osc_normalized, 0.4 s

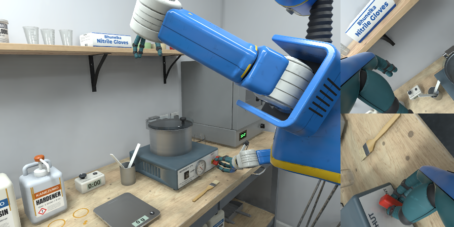R 464 -226 61, 99 -11 -1, -5 -46 -89, 10, tips 13 34 123, 21 58 126, 3 61 126. L 605 95 598, 0 0 -100, -100 0 0, 96, tips 15 12 123, 21 -106 124, 4 -106 125. Base. Camera -25 757 549, 61 -76 -21, -78 -62 -4

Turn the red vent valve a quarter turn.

[-0.001, -0.002, -0.002, 0.107, -0.011, 0.003, 1.00, 0.008, -0.001, 0.002, 0.000, 0.000, 0.000, -0.001, -0.006, -0.001, 0.000, 0.000, 0.000, 0.000, 0.000, 0.000, -1.00, 0.000, 0.000, 0.000, 0.000, 0.000, 0.000, 0.000, 0.000, 0.000, 0.000, 0.000, 0.000]
